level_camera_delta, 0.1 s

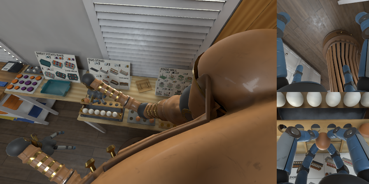R -320 829 415, -2 100 2, -61 -3 79, 37, tips 0 -28 178, 29 0 178, 0 28 178, -28 0 178. L -568 860 31, 0 100 0, -7 0 100, 195, tips 0 110 179, 110 0 179, 0 -110 179, -110 0 179. Base. Camera 990, 0 86 50, 100 0 0

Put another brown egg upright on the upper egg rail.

R451503499499500500485t500507497i489500495m500489495r512500495 L500500500 B500500500
